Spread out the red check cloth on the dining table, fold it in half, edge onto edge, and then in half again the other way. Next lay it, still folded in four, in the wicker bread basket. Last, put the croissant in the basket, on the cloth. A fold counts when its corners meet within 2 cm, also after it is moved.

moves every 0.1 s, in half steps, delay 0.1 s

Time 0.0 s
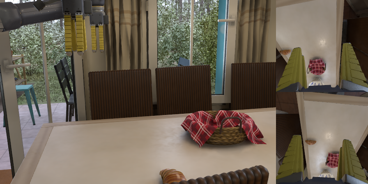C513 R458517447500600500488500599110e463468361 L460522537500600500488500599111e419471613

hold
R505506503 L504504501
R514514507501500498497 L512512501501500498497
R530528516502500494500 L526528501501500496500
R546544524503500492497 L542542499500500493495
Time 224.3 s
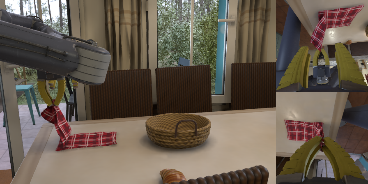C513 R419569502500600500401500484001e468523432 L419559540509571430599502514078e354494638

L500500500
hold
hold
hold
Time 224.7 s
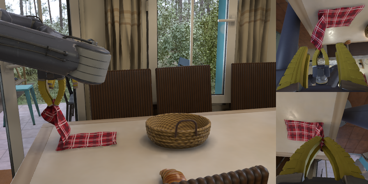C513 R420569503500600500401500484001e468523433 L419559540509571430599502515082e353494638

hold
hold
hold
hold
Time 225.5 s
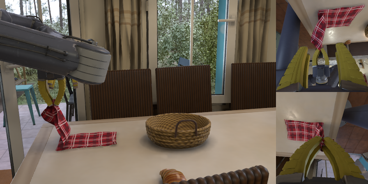C513 R420569503500600500401500484001e468523433 L419559540509571430599502515082e353494638

hold
hold
hold
hold
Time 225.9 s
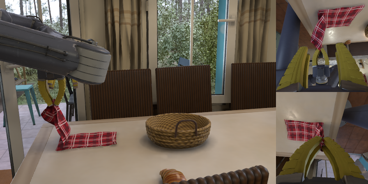C513 R420569503500600500401500484001e468523433 L419559540509571430599502515082e353494638

hold
hold
hold
hold
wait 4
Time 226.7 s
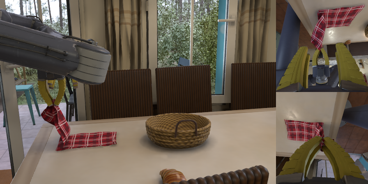C513 R420569503500600500401500484001e468523433 L419559540509571430599502515082e353494638

hold
hold
hold
hold
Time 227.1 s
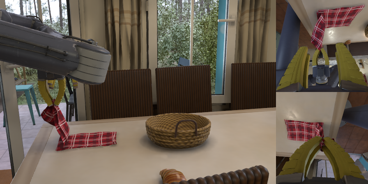C513 R420569503500600500401500484001e468523433 L419559540509571430599502515082e353494638

hold
hold
hold
hold
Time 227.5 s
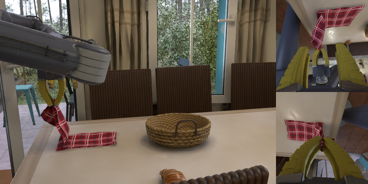C513 R420569503500600500401500484001e468523433 L419559540509571430599502515082e353494638

hold
hold
hold
hold
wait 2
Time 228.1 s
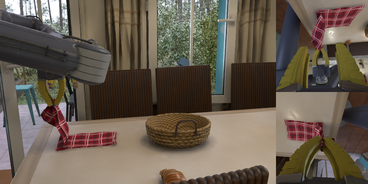C513 R420569503500600500401500484001e468523433 L419559540509571430599502515082e353494638

hold
hold
hold
hold
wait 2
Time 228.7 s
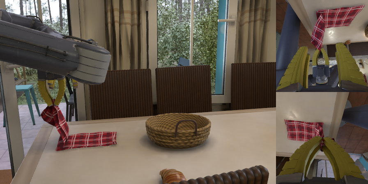C513 R420569503500600500401500484001e468523433 L419559540509571430599502515082e353494638

R504496501501500503500 L500504493501500503503
R509492501499500504500 L502506482500500507515
R518486502499500509500 L506510470499500512500
R524482504498500513500 L508514460497500515525e565510496
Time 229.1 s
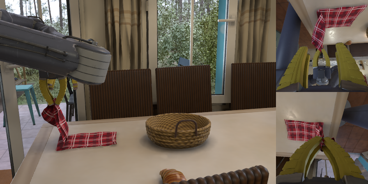C513 R421568503497600500401497484001e469522431 L419560537506571430599506515082e358495638

R533482505499500516500 L510516456497500519500
R537486506499500516500 L514514461497500522519
R542496506498500518500 L518512473498500525500
R546506507497500519500 L524508485498500525500
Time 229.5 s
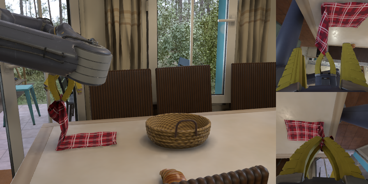C513 R427565504487599499402487484001e470522427 L421563530497570429597519514109e369497637

R548514508498500521500 L532506495497500527500
R550516507498500521500 L533504501497500527500
R550516507498500521500 L533502501495500525500
R546514507497500519500 L531502501496500524500
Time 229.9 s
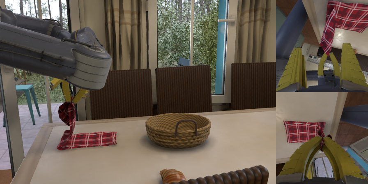C513 R439568505470595497406470485001e470524423 L429564528482566427591540514109e383500633

R534512506498502513500 L523502501498500518500
R521508505499500509500 L514500500499500512500
R511504502 L506500499498500506500
hold
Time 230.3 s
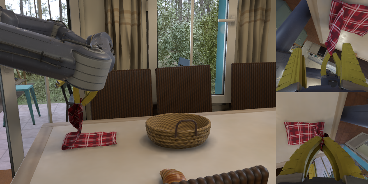C513 R444570506463593495408463485001e469524423 L432564529476563426587548513109e388501631

hold
hold
hold
hold
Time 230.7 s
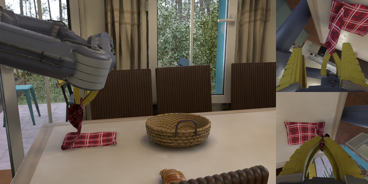C513 R444570506463593495408463485001e470524423 L432564528476562426586549513109e389501631

hold
hold
hold
hold
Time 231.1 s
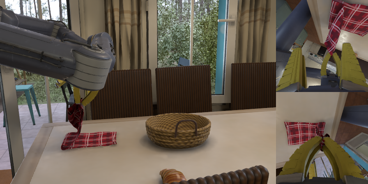C513 R444570506463593495408463485001e469524423 L432564528476562426586549513109e389501631

hold
hold
hold
hold
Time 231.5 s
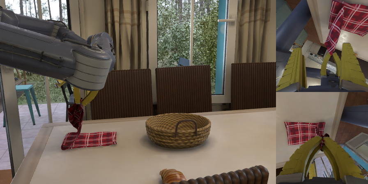C513 R444570506463593495408463485001e469524423 L432564528476562426586549513109e389501631

hold
hold
hold
hold
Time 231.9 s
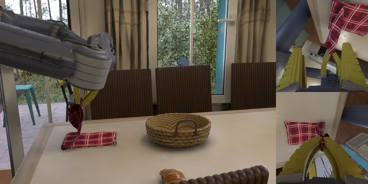C513 R444570506463593495408463485001e469524423 L432564528476562426586549513109e389501631

hold
hold
hold
hold
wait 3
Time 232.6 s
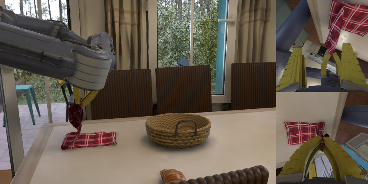C513 R444570506463593495408463485001e469524423 L432564528476562426586549513109e389501631

hold
hold
hold
hold
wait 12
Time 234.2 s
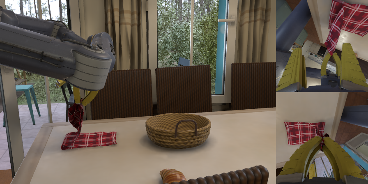C513 R444570506463593495408463485001e469524423 L432564528476562426586549513109e389501631

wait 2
R504504501499500502500 L508502503501500503500
R513510502499500504500 L517508504
R525518505498500506500 L528514505498500506500
R533524505500500507500 L537520506499500509500
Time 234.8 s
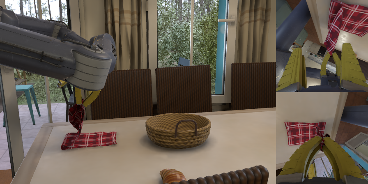C513 R446571506461592495409461485001e469524423 L434565529475562426586550513109e390502630

R539528507500500507500 L546522507499500509500
R542532506500502507500 L549524509501500510500
R540534508498502506500 L547526510501500510500
R536538507498500506500 L544530510499500509500
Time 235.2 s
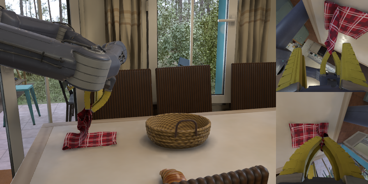C513 R455578508456589495412455486001e469525426 L445570531470559426581557512109e400505626

R534540506498500506500 L542534509499500509500
R532542507499500504500 L541536511500500507500
R532540507501500503500 L539536510499500504500
R530538506501500503500 L535534509499498504500
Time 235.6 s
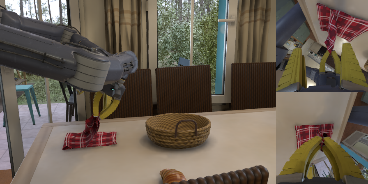C513 R462586509452587494414451486001e467527430 L453577533466557425578561511109e407510621

R523530506501500503500 L527526506499498504500
R515520503 L518516505501500503500
R507510500500500500500 L508508503
hold
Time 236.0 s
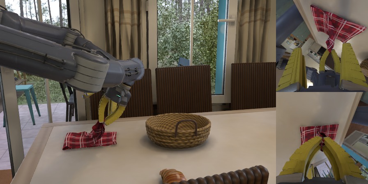C513 R465591510450587494415450486001e466528433 L457581534465556425577563511109e410512618

hold
hold
hold
hold
